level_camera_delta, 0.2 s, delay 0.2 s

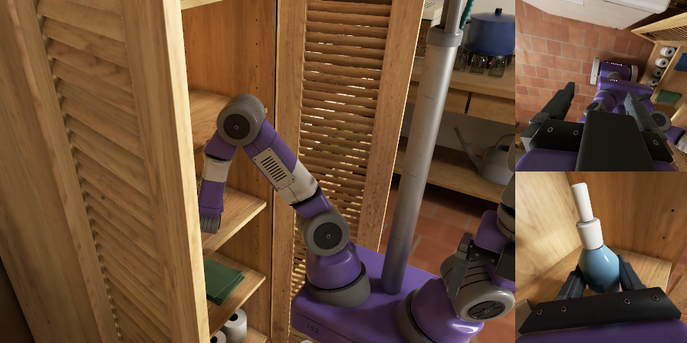R -156 732 1099, -10 26 96, 99 0 10, 54. L 317 445 402, 0 100 0, -83 0 56, 94. Camera 1610, 0 51 86, 100 0 0

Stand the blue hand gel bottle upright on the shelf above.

R500470425500497500490 L501500500
